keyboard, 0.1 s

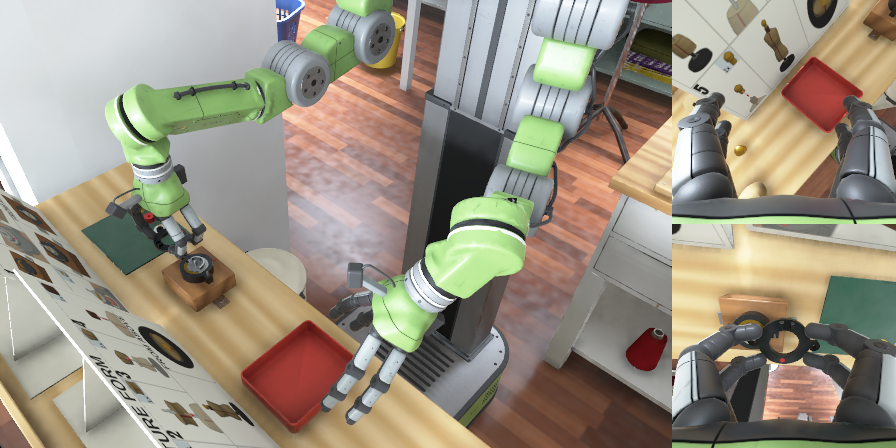R -280 690 692, -1 100 0, -79 -1 61, 42, tips 19 -29 131, 18 29 131, -18 29 131, -18 -28 131. L 20 615 403, -58 81 -7, 6 13 99, 126, tips 18 74 147, 18 -74 147, -18 -74 147, -18 74 147. Base. Camera 781, 1 68 73, 100 -1 0

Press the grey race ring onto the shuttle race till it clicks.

R> d11 f3 s5 x15
